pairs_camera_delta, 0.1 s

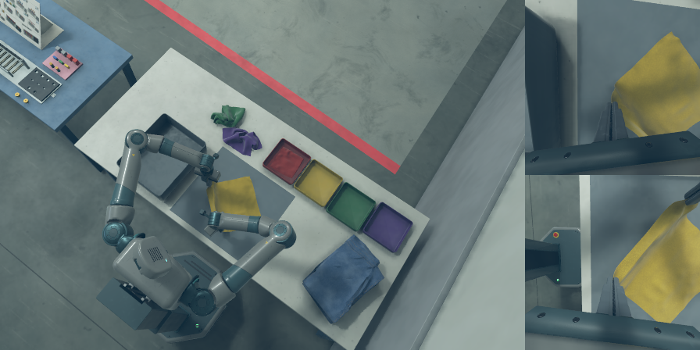R -239 282 2120, -9 27 96, 69 -68 26, 2. L -292 49 2202, -6 42 91, 93 36 -11, 2. Base. Camera 2976, 5 -34 -94

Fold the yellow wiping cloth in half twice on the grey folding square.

R: position x=+17 y=-8 z=-15 rotation rx=+0.0 ry=+0.3 rz=+8.2 grip=+1 | L: position x=+17 y=-9 z=-15 rotation rx=-1.2 ry=-4.6 rz=-6.7 grip=+3 | base forward=+0 left=+0 turn_left=+0.0
